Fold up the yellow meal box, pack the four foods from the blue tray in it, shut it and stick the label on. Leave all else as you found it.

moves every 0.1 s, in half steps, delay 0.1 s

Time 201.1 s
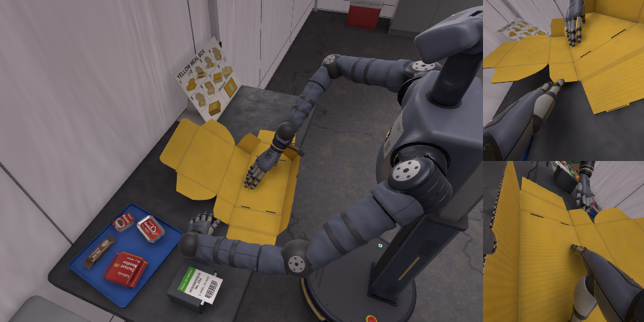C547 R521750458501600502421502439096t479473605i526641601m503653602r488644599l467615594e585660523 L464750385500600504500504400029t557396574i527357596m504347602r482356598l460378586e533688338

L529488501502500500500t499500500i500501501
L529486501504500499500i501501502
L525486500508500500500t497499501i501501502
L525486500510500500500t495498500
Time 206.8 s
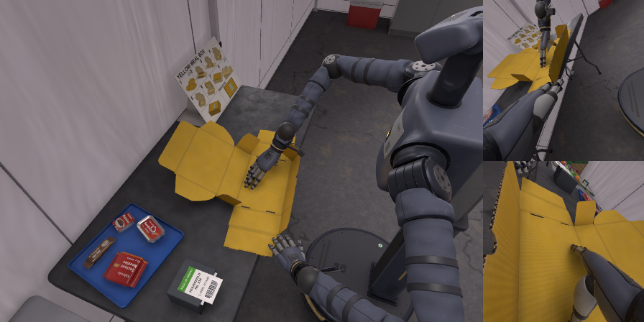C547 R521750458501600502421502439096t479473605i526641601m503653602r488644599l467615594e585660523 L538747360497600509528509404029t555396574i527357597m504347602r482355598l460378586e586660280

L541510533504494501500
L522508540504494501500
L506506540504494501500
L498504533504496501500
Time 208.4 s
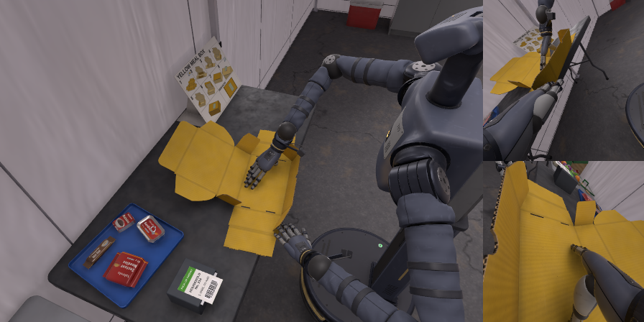C547 R521750458501600502421502439096t479473605i526641601m503653602r488644599l467615594e585660523 L541750373494599516533517407029t555396574i527357597m504347602r483356598l460378586e591675285

L465498515500508498500r498499499
L465498515500510500500
L463496517500516500500r498499499
L460494520500520500500
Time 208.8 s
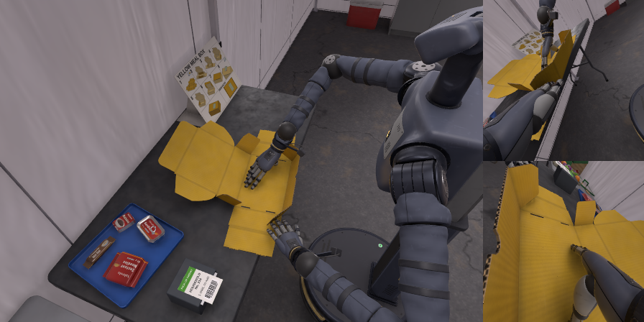C547 R521750458501600502421502439096t479473605i526641601m503653602r488644599l467615594e585660523 L535749376495599516528517405029t555396574i527357597m505347602r482355598l460378586e585676286

L458492523500522500500r501500500
L461492524500524498500m499498498
L465494525500526498500
L467496525502526500500
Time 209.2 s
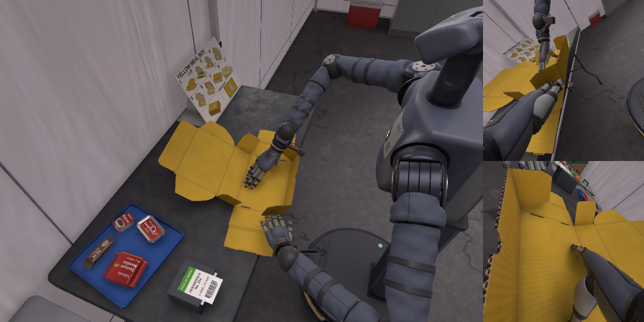C547 R521750458501600502421502439096t479473605i526641601m503653602r488644599l467615594e585660523 L527748381498599517511517402028t555396574i527357597m505348603r482355597l460378586e576681291

L469496526502526500500m499498498
L470498530500526500500m499498498
L477500531500524500500m499498498
L483502531500520498500m499498497
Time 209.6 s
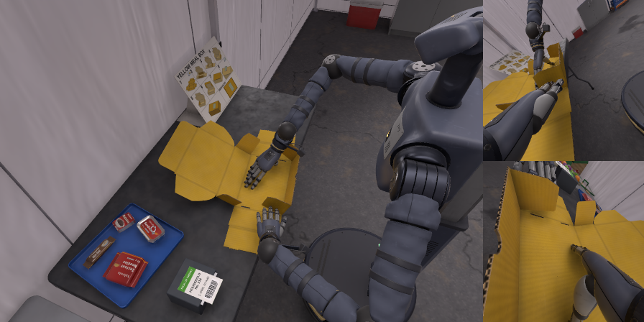C547 R521750458501600502421502439096t479473605i526641601m503653602r488644599l467615594e585660523 L521747386501598517491517402029t555396574i527357597m504346602r483355597l460378586e567688299

L485504532500518498500
L485504532500516500500m500499499
L487504532500516500500
L491504531500514500500m501498497
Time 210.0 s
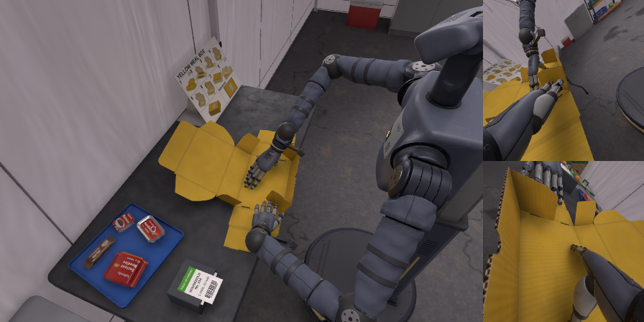C547 R521750458501600502421502439096t479473605i526641601m503653602r488644599l467615594e585660523 L518747394504598517475518405029t555396574i527357597m503346602r483355597l460378586e560694310

L494502526500510500500i500499499
L497502519498508500500
L497504511m500498498
Lm500499498
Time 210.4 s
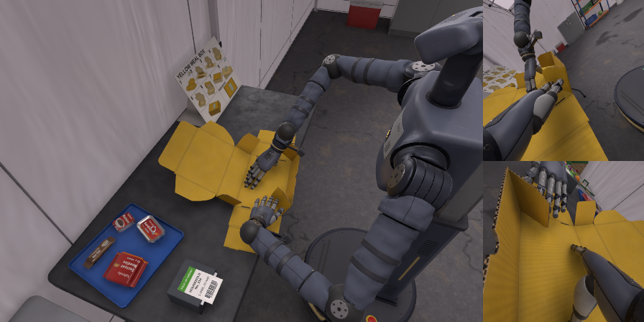C547 R521750458501600502421502439096t479473605i526641601m503653602r488644599l467615594e585660523 L517747399505598516468517407029t555396574i527357597m504347603r483355597l460378586e557696313

Lm500498498
hold
L498500499m500501500
L495500489500498500500m500501501
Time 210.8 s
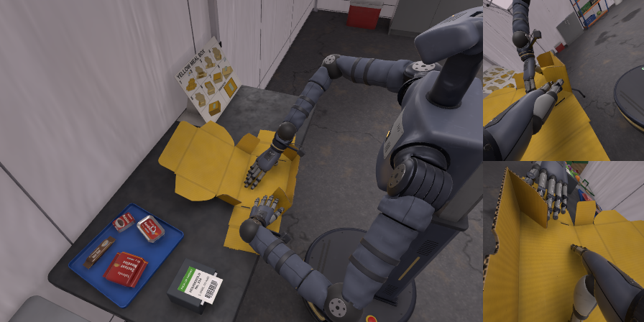C547 R521750458501600502421502439096t479473605i526641601m503653602r488644599l467615594e585660523 L517747399505599516468517407030t555396574i527356596m504345601r483355597l460378586e557696314

L494500475
L493500463500496500500
L491502455500494498500
L494502450500492498500
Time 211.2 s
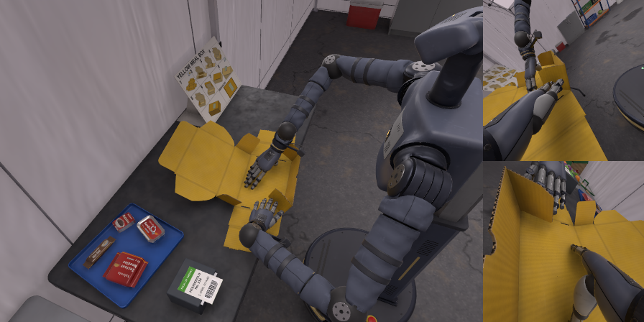C547 R521750458501600502421502439096t479473605i526641601m503653602r488644599l467615594e585660523 L516747394505598517470517406030t555396574i527356596m504346602r483355597l460378586e558694310

L497500447500492500500
L504502450500490500500
L509504452502484500500
L520506456502478500500
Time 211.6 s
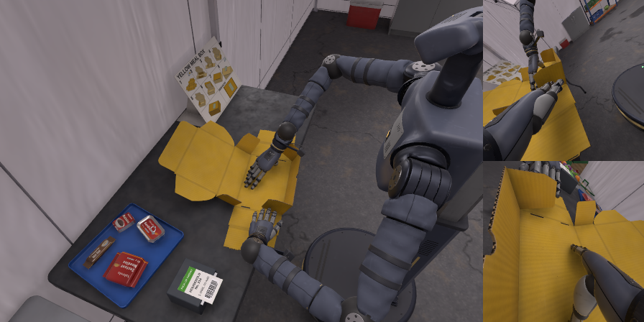C547 R521750458501600502421502439096t479473605i526641601m503653602r488644599l467615594e585660523 L516747383504598517477518404030t555396574i527356596m504346602r483355597l460378586e563689303

L531508457502476500500
L535510460502474500500
L538510464502472500500
L539512468502474500500
